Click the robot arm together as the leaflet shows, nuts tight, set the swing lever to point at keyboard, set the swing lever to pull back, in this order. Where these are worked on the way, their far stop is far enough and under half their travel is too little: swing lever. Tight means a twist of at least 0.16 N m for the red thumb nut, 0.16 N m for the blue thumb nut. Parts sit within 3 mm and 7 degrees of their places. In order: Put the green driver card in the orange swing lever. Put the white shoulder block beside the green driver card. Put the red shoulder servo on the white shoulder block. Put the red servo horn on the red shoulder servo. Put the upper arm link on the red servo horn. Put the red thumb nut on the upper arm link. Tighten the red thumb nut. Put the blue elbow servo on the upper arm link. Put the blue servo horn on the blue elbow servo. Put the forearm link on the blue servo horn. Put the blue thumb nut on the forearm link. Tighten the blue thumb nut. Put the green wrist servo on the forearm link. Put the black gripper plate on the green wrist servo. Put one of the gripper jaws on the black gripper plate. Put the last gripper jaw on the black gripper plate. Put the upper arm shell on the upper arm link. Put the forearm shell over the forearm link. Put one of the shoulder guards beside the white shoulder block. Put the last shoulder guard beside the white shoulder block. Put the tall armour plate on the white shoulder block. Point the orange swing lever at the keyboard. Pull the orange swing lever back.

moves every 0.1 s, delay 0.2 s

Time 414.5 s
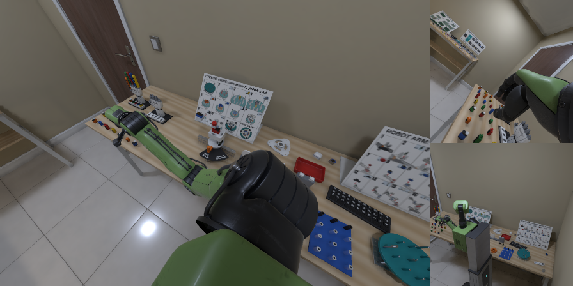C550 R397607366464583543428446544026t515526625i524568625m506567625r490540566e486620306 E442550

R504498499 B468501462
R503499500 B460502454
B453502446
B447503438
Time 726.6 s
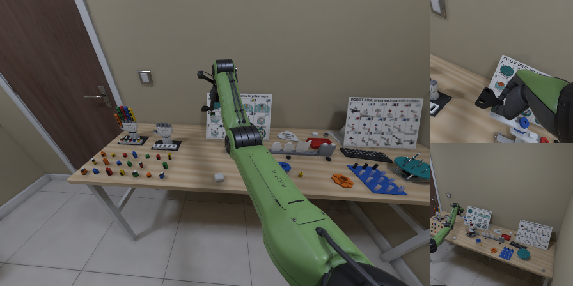C535 R497566421479598505511497599004t516533624i516559625m506545562r490543556e521558333 E475535

R499496501500498499500
hold
R500499499
hold
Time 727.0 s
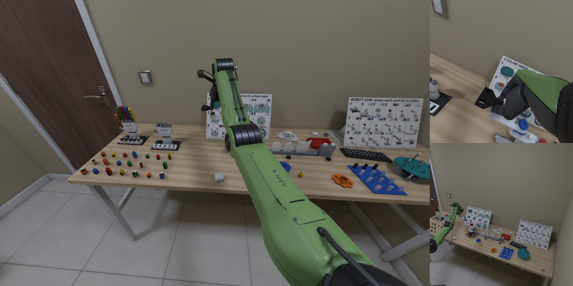C535 R497565421479598505509497600004t516533624i516559625m506545562r490543556e521557333 E475535

R500500500
R500500500t502528488
R500504500e500503500
R500509500e500508500
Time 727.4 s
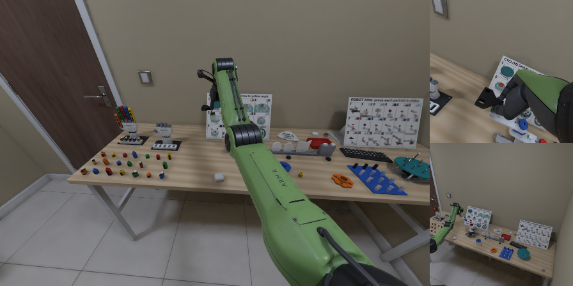C535 R497565421479598505509497600004t516533624i516559625m506545562r490543556e521557333 E475535

R500511500e500511500
R500506500
hold
hold
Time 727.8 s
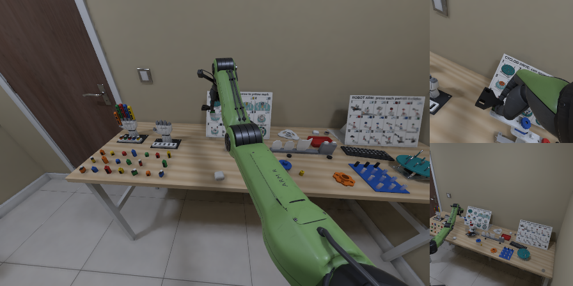C535 R497565421479598505509497600004t515533624i516560625m506545562r490543556e521556333 E475535

hold
hold
R500502500
R500505500e500505500
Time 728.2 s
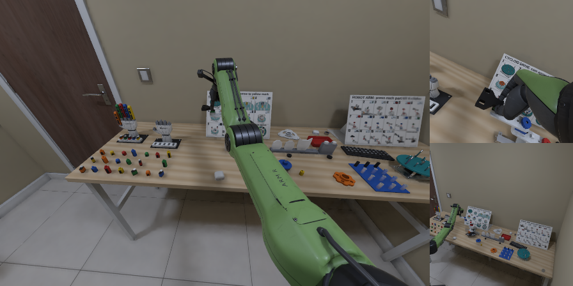C535 R497565421479598505509497600004t515533624i516560625m506545562r490543556e521557333 E475535

R500509500e500509500
R500510500
hold
hold
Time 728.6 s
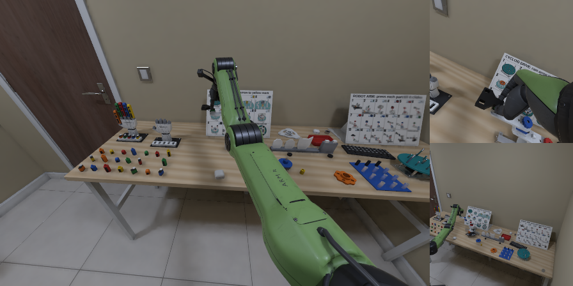C535 R497564421479598506509496600004t515533624i516560625m506545562r490543556e521556334 E475535

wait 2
R501503500
R501499500e500496500
R501496501e500492500
R500497501
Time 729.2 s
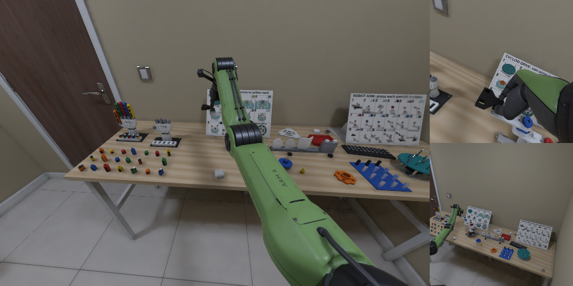C535 R497564421479598505509496600004t515533624i516560625m506545562r490543556e521556334 E475535

hold
hold
hold
R500498500t505528488
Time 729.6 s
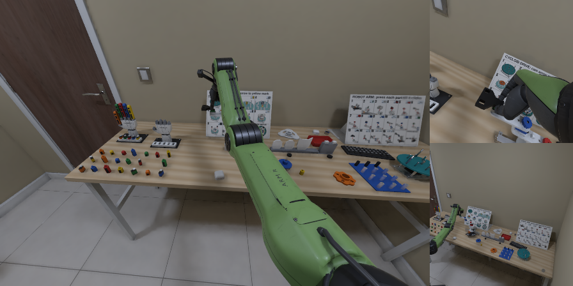C535 R497565421479598505509497600004t515533624i516560625m506545562r490543556e521556333 E475535

R500497500e500497500
R500496500
hold
R499498499
hold
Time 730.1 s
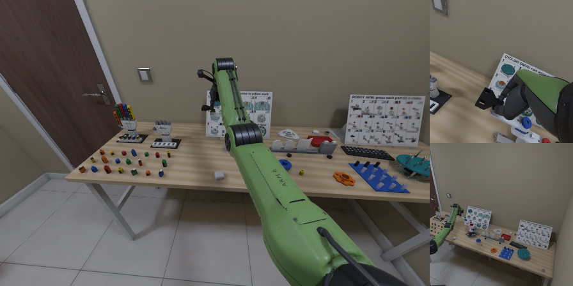C535 R497565421479598505509497600004t515533624i516560625m506545562r490543556e520556333 E475535

hold
Rt503520493i504480492
Rt501506498i501494498
Rt500499500i499501500
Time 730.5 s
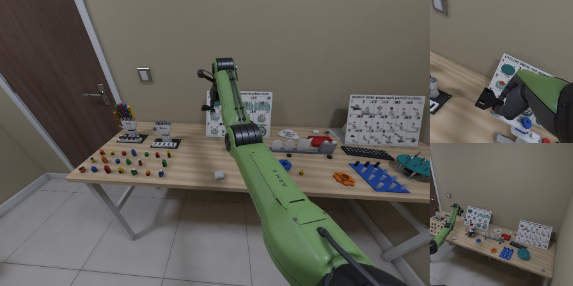C535 R497565421479598505509497600005t515533624i516560625m506545562r490543556e520557333 E475535

Rt500498500i499502500
Rt500497500i499503500
Rt500496500i499504500m500500501
Rt500496500i499505500m500500502r500498505
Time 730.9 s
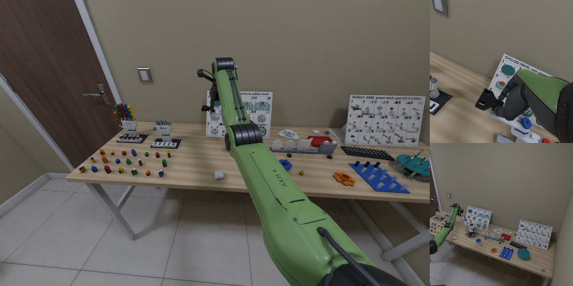C535 R497564421479598505509497600009t515530624i516562625m506545562r490543556e521556333 E475535

Rm500499507r500499505
Rm500499504r500499505
Rm500499507r500499505
R500498500m500500505r500499505
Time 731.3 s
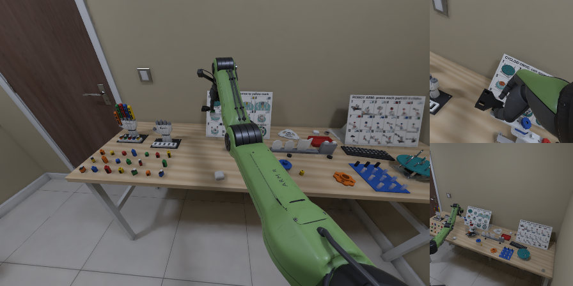C535 R497564421479598505509497600015t515526624i515568626m506544568r490541561e521556333 E475535

R500491500m500500505
R501482498500500501500
R503474491501500501500m500500502
R505471484502500500500
